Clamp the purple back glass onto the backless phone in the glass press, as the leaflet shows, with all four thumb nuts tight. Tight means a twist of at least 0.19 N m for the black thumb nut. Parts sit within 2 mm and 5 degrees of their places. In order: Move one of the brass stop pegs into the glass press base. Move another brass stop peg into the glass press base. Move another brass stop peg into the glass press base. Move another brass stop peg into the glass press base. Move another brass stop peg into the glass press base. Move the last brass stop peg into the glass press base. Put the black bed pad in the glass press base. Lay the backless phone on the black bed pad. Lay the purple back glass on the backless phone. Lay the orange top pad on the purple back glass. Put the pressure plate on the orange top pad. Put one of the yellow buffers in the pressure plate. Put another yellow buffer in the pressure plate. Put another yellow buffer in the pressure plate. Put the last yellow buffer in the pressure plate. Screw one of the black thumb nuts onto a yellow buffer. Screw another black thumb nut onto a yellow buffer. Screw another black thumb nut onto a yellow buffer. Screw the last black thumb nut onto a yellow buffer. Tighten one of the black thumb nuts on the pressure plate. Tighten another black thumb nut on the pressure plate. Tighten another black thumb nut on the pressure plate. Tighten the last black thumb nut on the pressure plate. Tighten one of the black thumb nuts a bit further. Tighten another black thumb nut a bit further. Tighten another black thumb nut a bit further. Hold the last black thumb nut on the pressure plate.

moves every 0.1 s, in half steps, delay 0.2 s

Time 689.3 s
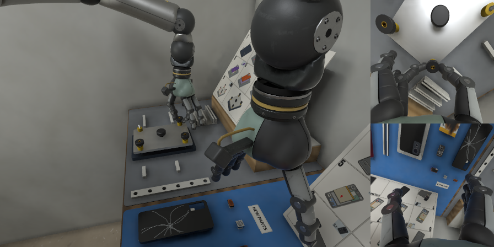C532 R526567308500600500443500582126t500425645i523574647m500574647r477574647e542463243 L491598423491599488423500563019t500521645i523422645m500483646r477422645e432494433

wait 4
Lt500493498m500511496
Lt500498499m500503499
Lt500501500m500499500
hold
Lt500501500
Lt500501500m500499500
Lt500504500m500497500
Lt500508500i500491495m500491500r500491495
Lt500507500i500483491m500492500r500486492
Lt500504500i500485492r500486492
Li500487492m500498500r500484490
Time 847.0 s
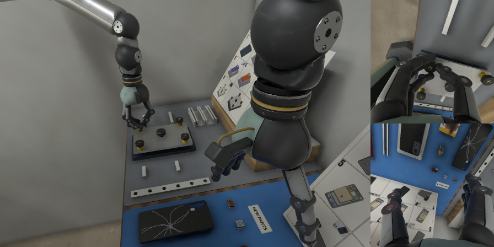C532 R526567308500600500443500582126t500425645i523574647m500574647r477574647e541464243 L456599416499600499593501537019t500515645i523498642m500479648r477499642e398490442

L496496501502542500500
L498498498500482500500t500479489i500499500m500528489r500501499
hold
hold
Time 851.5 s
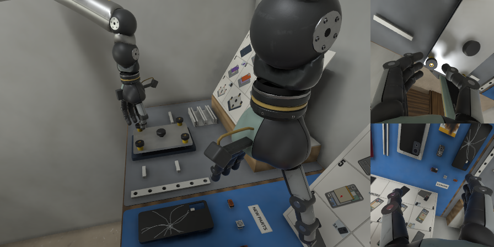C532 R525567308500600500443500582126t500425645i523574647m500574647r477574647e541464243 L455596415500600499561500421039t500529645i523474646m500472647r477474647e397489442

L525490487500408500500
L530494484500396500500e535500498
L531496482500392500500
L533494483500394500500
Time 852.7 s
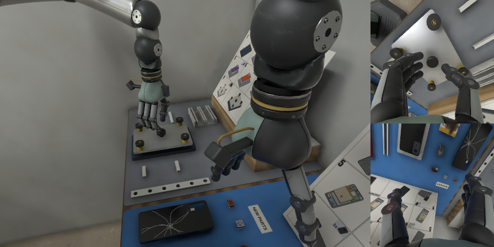C532 R526567308500600500443500582126t500425645i523574647m500574647r477574647e541464243 L474592406500600500540500592038t500528645i523473646m500473647r477473647e416492439

Re502500500 L533498483500392498500e536500487
L533498483500392500500e540494486
L533498483500394500500e538502486
L534496483500394500500e536502485
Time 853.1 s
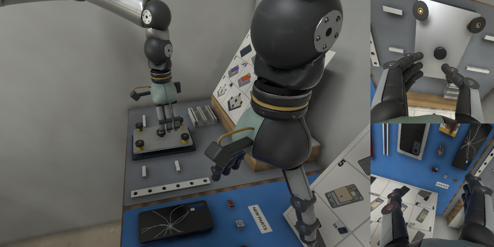C532 R526567308500600500443500582126t500425645i523574647m500574647r477574647e541464243 L481592403500600500470500595038t500528645i523473646m500473647r477473647e424491437

L530498484500394500500e534498483
Re502502502 L532498485500392500500e532504485
L532496485500392498500e530502484
L523502487500414498500e526496485
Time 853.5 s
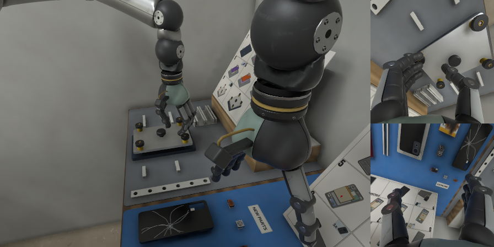C532 R526567308500600500443500582126t500425645i523574647m500574647r477574647e541465243 L489592399499600500406499535038t500528645i523473646m500473647r477473647e432491433

L516504491500442500500e523498491
L505504495500470500500
L500500498500488498500
hold
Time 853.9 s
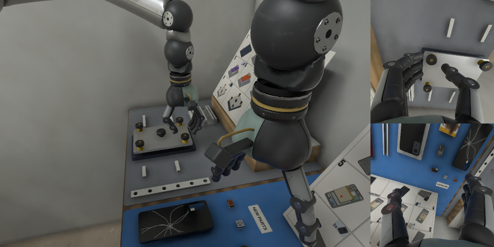C532 R526567308500600500443500582126t500425645i523574647m500574647r477574647e541465243 L495592397500600500404500472038t500528645i523473646m500473647r477473647e437491430

L498498500500500500500
hold
hold
L498504500500490500500
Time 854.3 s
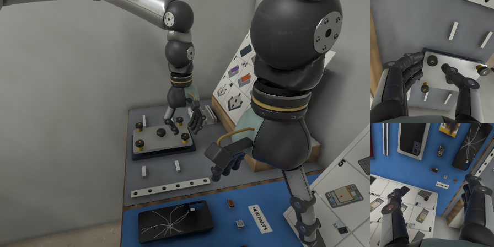C532 R525567308500600500443500582126t500425645i523574647m500574647r477574647e541464243 L496593396500600500406500467038t500528645i523473646m500473647r477473647e438491430

L498510500500472500500
L498514498500460500500
L498514498500456500500
L498514500500468500500m500501500r500501500
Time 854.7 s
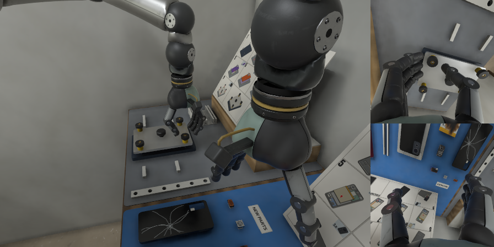C532 R526567308500600500443500582126t500425645i523574647m500574647r477574647e542464243 L496593396500600500408500462038t500528645i523473646m500473647r477473647e438493430

L500514502500486498500t500495499i500503499m500503499r500503499
L498512500t500499500i500501500m500502500r500502500
L498508500500500500500m500501500r500501500
L498502500t500494499i500503500m500504500r500504500
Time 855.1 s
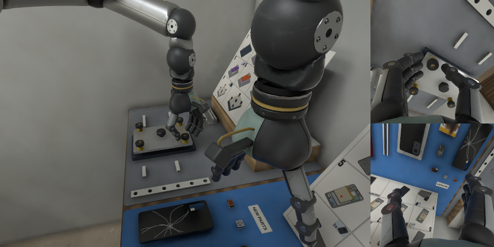C532 R526567308500600500443500582126t500425645i523574647m500574647r477574647e542464243 L496597396500600500421500439037t500528644i523474646m500473647r477474646e438496430

L498500500t500500501i500501500m500501500r500501500
Lt500496500i500504500m500504500r500504500
Lt500495501i500507500m500506500r500506500
Lt500491500i500510500m500510500r500510500
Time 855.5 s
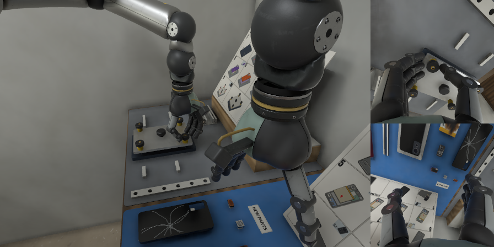C532 R526567308500600500443500582126t500425645i523574647m500574647r477574647e542464243 L496598396500600500421500439030t500524644i523476646m500476646r477477646e438497430

Lt500489500i500511500m500512500r500511500
Lt500493497i500501499m500502499r500501499
Lt500485493i500503498m500506497r500503498
Lt500477488i500505496m500511494r500506496
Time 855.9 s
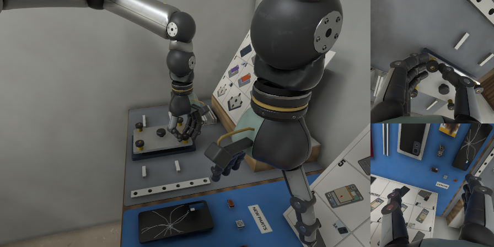C532 R525567308500600500443500582126t500425645i523574647m500574647r477574647e542464243 L496598396500600500421500439021t500521646i523486646m500482648r477486647e438497430

Lt500479489
Lt500477489i500508497m500516494r500508497
Lt500479491i500505499
hold
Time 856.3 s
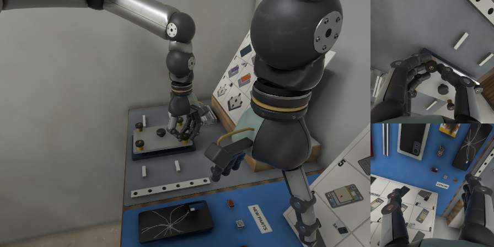C532 R525567308500600500443500582126t500425645i523574647m500574647r477574647e541464243 L495599396499600500421499439019t500517643i523490643m500480646r477491643e438497430

Lm500517494r500501500
hold
L503496505500522498500e504486499
L503496507500558498500m500518494
L505496507500582498500
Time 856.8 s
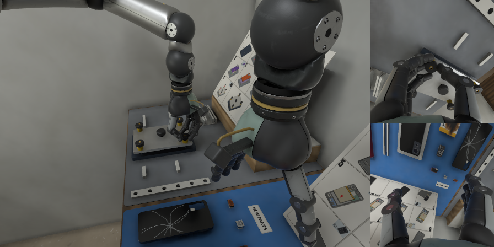C532 R525567308500600500443500582126t500425645i523574647m500574647r477574647e542464243 L495599396500600500421500439019t500517644i523494642m500480646r477495642e438497430

L505496505500590500500
L505496503500588500500e514478493
L505496503500590498500
L506496501500590498500
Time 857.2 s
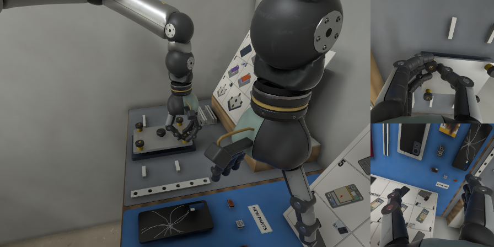C532 R525567308500600500443500582126t500425645i523574647m500574647r477574647e541465243 L495599396500600500401500487019t500517644i523494642m500480646r477495642e439494430

L504496501500590500500
L504496499500590500500e512478492
L504496499500590498500t500480491i500501500m500520493r500502500
L502494498500590500500e512474490
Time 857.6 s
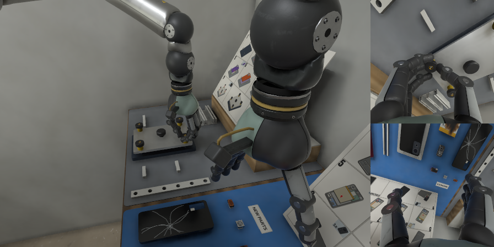C532 R525567308500600500443500582126t500425645i523574647m500574647r477574647e541465243 L495599397500600500414500552019t500516644i523494642m500479647r477495642e440490429

L503496497500590500500
L501496496500592500500t500480491i500502500m500522493
L499496496500592500500e513472488
L499496496500590500500
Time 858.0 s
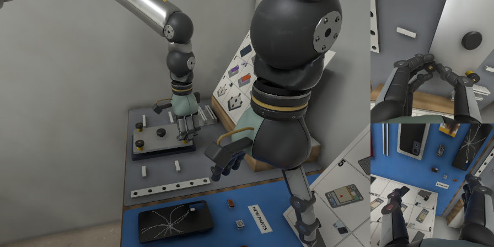C532 R525567308500600500443500582126t500425645i523574647m500574647r477574647e541465243 L495599397500600500457500590019t500516644i523495642m500479647r477496642e442485427

L497496495500590500500t500480491m500524492r500501500e505498497
L495498495500590500500
L495498495500590500500e502498498
L495498497500592500500e502504498
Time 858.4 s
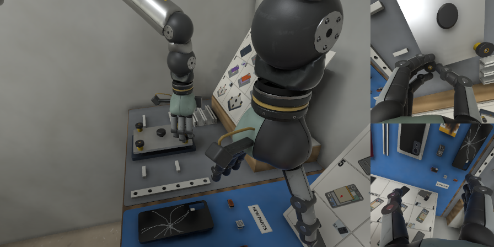C532 R526567308500600500443500582126t500425645i523574647m500574647r477574647e541465243 L496599397500600500523500597019t500515644i523496642m500478647r477497642e444481426

L492498498500592500500
L492498498500592500500e502502498
L492498498502590500500e502500498
L492498498502576500500e502500498
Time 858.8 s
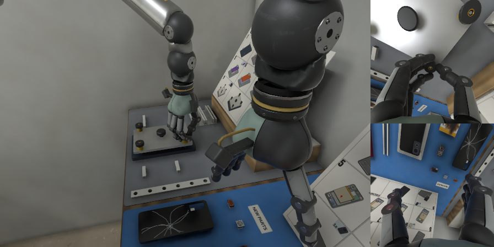C532 R526567308500600500443500582126t500425645i523574647m500574647r477574647e541465242 L496599397500600500579500562019t500515644i523497642m500479648r477498642e444481426

L492498498500552500500e502506498
L491498496500538502500t500479490i500501500m500525490e500510502
L490498498500532502500
L496498499500498500500
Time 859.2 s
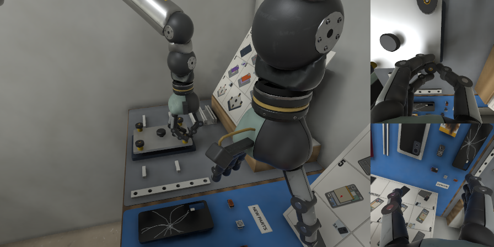C532 R526567308500600500443500582126t500425645i523574647m500574647r477574647e541465242 L496599397500600500600500505018t500515644i523497642m500479648r477499641e444481426

hold
hold
L496498499
hold
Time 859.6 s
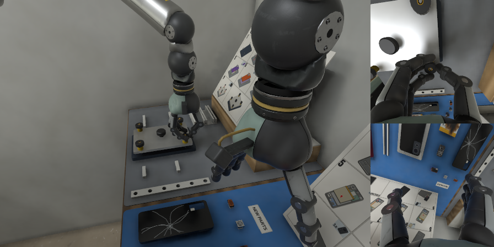C532 R526567308500600500443500582126t500425645i523574647m500574647r477574647e541465242 L496598397500600501600500501018t500515644i523497642m500479648r477499641e444483426

L496498499500502500500
L491498496498528500500e503488497
L485500495498560500500e495496503
L485500495500578500500e492504507
L484498497500584500500r500496502
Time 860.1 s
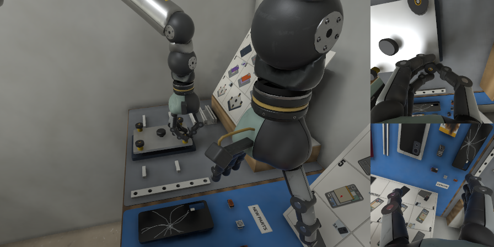C532 R526567308500600500443500582126t500425645i523574647m500574647r477574647e541465243 L496599397500600500600500497018t500515644i523497642m500479648r477499641e444481425

L484498497500586502500e502502498
L484500498500586502500m500525489r500492504e502504498
L487500503500584500500t500479490m500524490r500499500e500498500
L489500506500580500500e500504500
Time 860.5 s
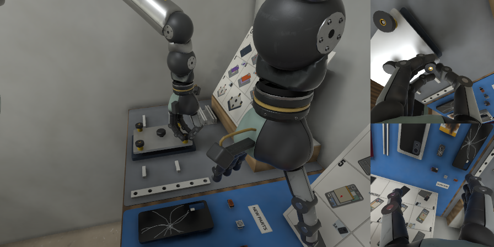C532 R526567308500600500443500582126t500425645i523574647m500574647r477574647e541465242 L496598396501600500579499439018t500516645i523497642m500480648r477499641e444481426

L489500506500558502500e497508503
hold
L485500505502508502500
Lt500477490r500499501
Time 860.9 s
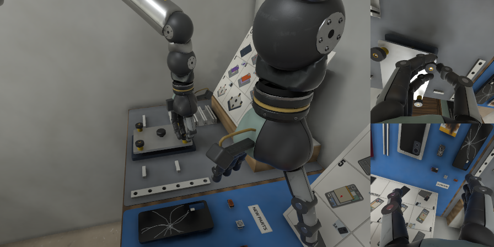C532 R526567308500600500443500582126t500425645i523574647m500574647r477574647e541465243 L497598396501600499537499407019t500517645i523497642m500480647r477498642e443482426

hold
L496498501500500500500
hold
hold
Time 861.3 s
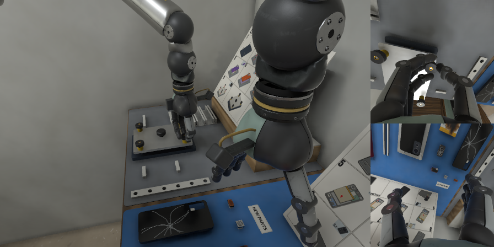C532 R526567308500600500443500582126t500425645i523574647m500574647r477574647e541465243 L497598396501600500534499406019t500517645i523497642m500480647r477498642e443482426

hold
L498498500500500500500
hold
Lt500479490m500525490
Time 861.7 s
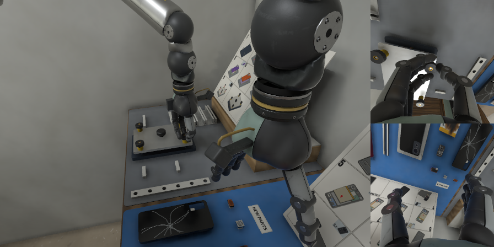C532 R526567308500600500443500582126t500425645i523574647m500574647r477574647e541465243 L497598396501600499535499406018t500516645i523497642m500480647r477497642e444482426

hold
hold
L498498500500500500500
hold
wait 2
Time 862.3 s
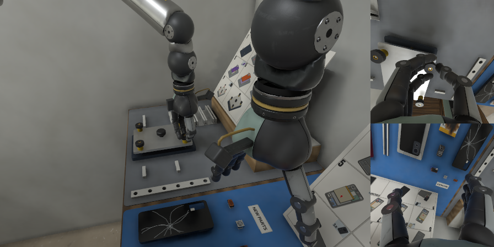C532 R526567308500600500443500582126t500425645i523574647m500574647r477574647e541465243 L497598396501600500536499407018t500515645i523497642m500479647r477497643e444482425

Lt500486494m500517494
Lt500497499m500504499
Lt500501500m500499500r500499500
Li500499500
Lt500501500i500498500r500498500
Lm500500499
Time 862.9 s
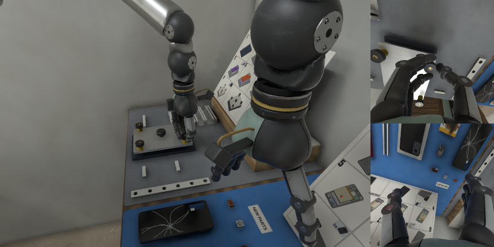C532 R525567308500600500443500582126t500425645i523574647m500574647r477574647e541465243 L497598395501600500536499407022t500517645i523497642m500477648r477496643e444482425

Lt500503500i500495501m500497500r500495501
Lt500508499i500487502m500494499r500484502
Lt500512499i500482503m500491499r500479503
Lt500510499i500482503m500494499r500474503
Lt500506500m500498500r500478502
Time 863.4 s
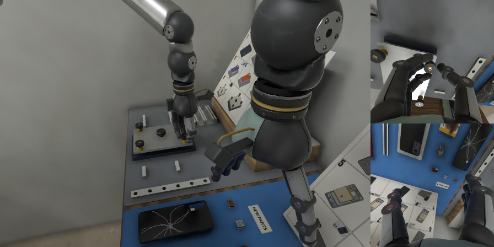C532 R526567308500600500443500582126t500425645i523574647m500574647r477574647e541465243 L497598395501600499536499407030t500521645i523490643m500473647r477489643e444482425

Li500493501m500501500r500493501
L494498501i500496501m500503500r500501501
L489494504500502500500m500503500r500506501
L484488507500504502500m500503500
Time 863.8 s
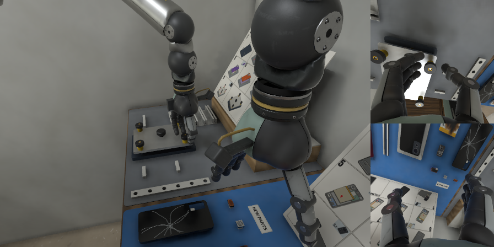C532 R526567308500600500443500582126t500425645i523574647m500574647r477574647e541465243 L497598396501600499536499407041t500529645i523475646m500470647r477468646e444482425

L489480506r500502500
L495478505500492500500
L496478509500466500500
L494482519500436500500
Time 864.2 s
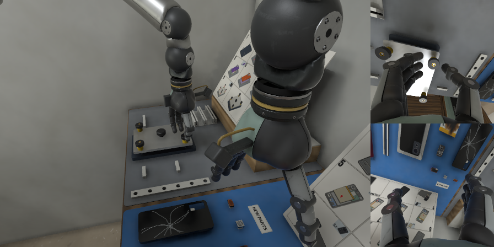C532 R526567308500600500443500582126t500425645i523574647m500574647r477574647e541465243 L495595397500600499535499406038t500529645i523473646m500473647r477473647e442480426

L492486529500410500500
L489492532500394500500
L487494532500390502500e479516514
L488494534500390502500
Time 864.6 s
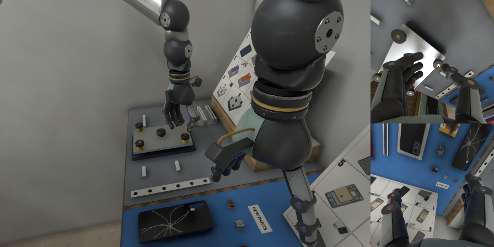C532 R526567308500600500443500582126t500425645i523574647m500574647r477574647e541465243 L494592402500600499578499437038t500529645i523473646m500473647r477473647e438481429

L490496535500388500500
L490498535500388500500
L490500535500390500500
L492500535500388500500e481516510
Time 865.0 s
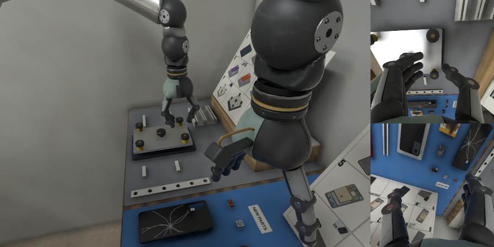C532 R526567308500600500443500582126t500425645i523574647m500574647r477574647e541465242 L492591409500600499599500516038t500529645i523473646m500473647r477473647e431485433

L491500533500390500500
L491500533500388500500
L490500535500388500500
L491498531500400500500
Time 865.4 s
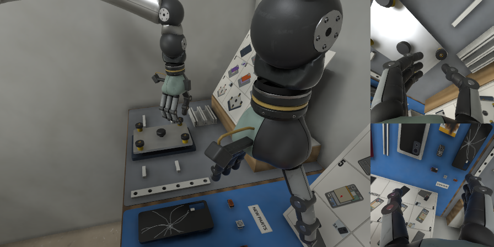C532 R525567308500600500443500582126t500425645i523574647m500574647r477574647e542464243 L490592417501600499553500585038t500529645i523473646m500473647r477473647e426489436

L493502521500428502500
Re500500502 L495504511500456500500e502504498
L497502503
L498500500502496500500
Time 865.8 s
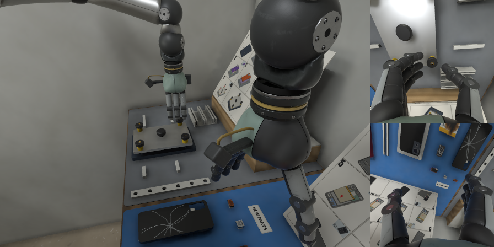C532 R525567308500600500443500582126t500425645i523574647m500574647r477574647e542464243 L489592423501600499492501600038t500529645i523473646m500473647r477473647e422493437

hold
hold
L505506497
L510512494
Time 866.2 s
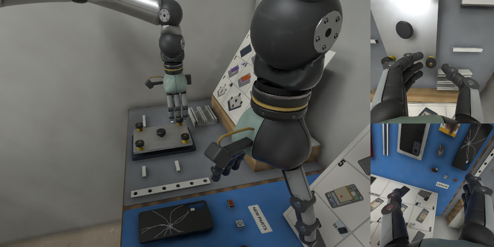C532 R525567308500600500443500582126t500425645i523574647m500574647r477574647e541464243 L489593423500600500487500599038t500529645i523473646m500473647r477473647e422493437

L508516493
L501516496t500499500i500501500m500502500r500502500
L498516498t500497500
L498514500t500492498i500504499m500504499r500504499
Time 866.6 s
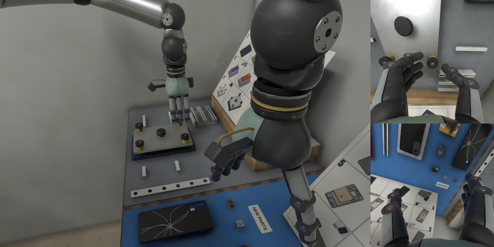C532 R526567308500600500443500582126t500425645i523574647m500574647r477574647e541464243 L491596422500600500487500599038t500529645i523473646m500473647r477473647e424494437

L498510500498500500500t500498500i500502500m500502500r500502500
L498506498t500495499i500503500m500503500r500503500
Lt500489497i500506499m500507499r500507499
Lt500500501i500500501m500501500r500501500
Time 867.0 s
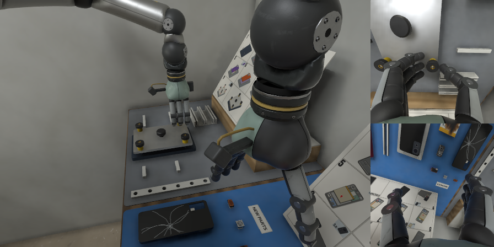C532 R525567308500600500443500582126t500425645i523574647m500574647r477574647e541464243 L491599422500600500487501599031t500524644i523476646m500476646r477476646e425496436

L498498500t500503501i500500501m500501500r500501500
Li500502501m500502501r500502501
Li500507500m500506501r500506501
Li500510499m500510500r500510500
Li500506500m500506500r500506500
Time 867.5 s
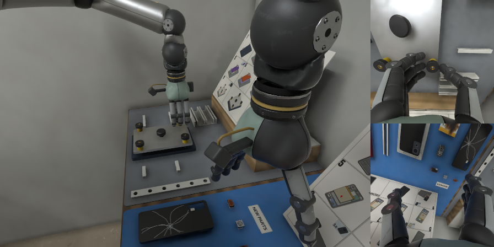C532 R525567308500600500443500582126t500425645i523574647m500574647r477574647e541464243 L491599422500600499487501599028t500524645i523478647m500479646r477479646e425496436

Li500505500m500500499r500506500
Lt500499500i500499500m500503499r500501500
Lt500490497i500504498m500508497r500505498
Lt500481494i500508497m500514496r500508496
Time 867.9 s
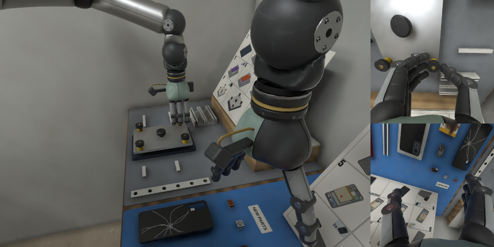C532 R525567308500600500443500582126t500425645i523574647m500574647r477574647e541464243 L491599422500600499487501599025t500526645i523486647m500482648r477487647e425496436

L498498500502510500500t500476490i500512495m500517494r500512495
L496500501502532500500r500509496
L496500501502550500500t500481492i500506498m500519493r500506498
L496498499502556500500t500481492i500503499m500522492r500504499
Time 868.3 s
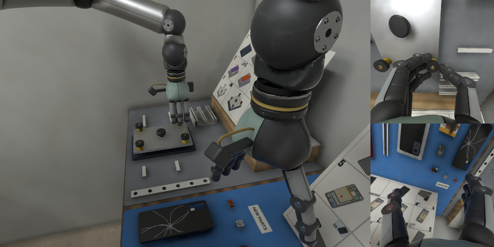C532 R526567308500600500443500582126t500425645i523574647m500574647r477574647e541464243 L491599422500600500490500600021t500520644i523492644m500481647r477494644e425496436

L497498497500556500500m500523492
L498498498500558500500i500502500m500524492
L498498498502552500500e513488497
L497498497502538500500
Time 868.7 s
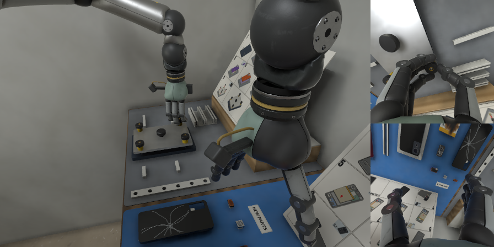C532 R525567308500600500443500582126t500425645i523574647m500574647r477574647e541464243 L490599423500600500529500596019t500517643i523498642m500481648r477501642e425495436

L500498498500490500500i500501500m500526490r500501500
L501498496
Lt500482492i500501499m500527489r500501500
L501498496500500498500
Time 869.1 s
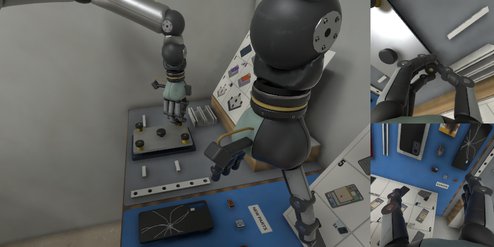C532 R525567308500600500443500582126t500425645i523574647m500574647r477574647e541464243 L490599423500600501551500586018t500517643i523500642m500481649r477502641e426493436

hold
L501498496500508498500
L504496493500538498500
L504496491498566498500
